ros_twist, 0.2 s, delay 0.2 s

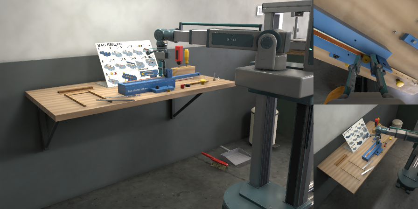R 260 -598 912, 0 0 -100, -85 -53 0, 26. Base. Camera 1324 869 1227, -55 -79 -27, -82 57 -1

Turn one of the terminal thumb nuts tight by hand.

twist: {linear: {x: 0.009, y: 0.004, z: -0.003}, angular: {x: 0.00, y: 0.00, z: 2.06}}
gripper: {position: 0.026}
cmd_vel: {linear: {x: 0.000, y: 0.000}, angular: {z: 0.00}}
